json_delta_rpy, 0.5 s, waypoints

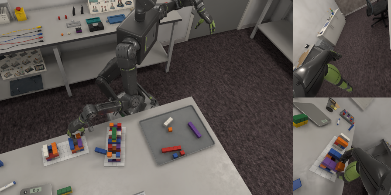R -64 -658 98, 2 -2 -100, -72 -70 0, 33, tips 15 23 124, 24 71 125, 7 70 126, -10 41 59, -22 41 53. L 367 344 367, 0 0 -100, -100 0 0, 96, tips 15 12 123, 21 -106 124, 4 -106 125, -13 -107 122, -28 -104 102. Base. Camera 542 -1142 1469, -21 55 -81, 90 42 6

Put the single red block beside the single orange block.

{"right": {"position": {"x": 1.0, "y": 0.4, "z": 27.5}, "grip": 0.33, "thumb": {"thumb_x": 0.0, "thumb_y": 1.0, "thumb_z": 0.0}, "index": {"index_x": 0.0, "index_y": -0.5, "index_z": -0.3}, "middle": {"middle_x": 0.0, "middle_y": 0.1, "middle_z": 0.0}, "ring": {"ring_x": 0.0, "ring_y": -0.3, "ring_z": 6.2}, "little": {"little_x": 0.0, "little_y": -1.0, "little_z": 4.7}}}
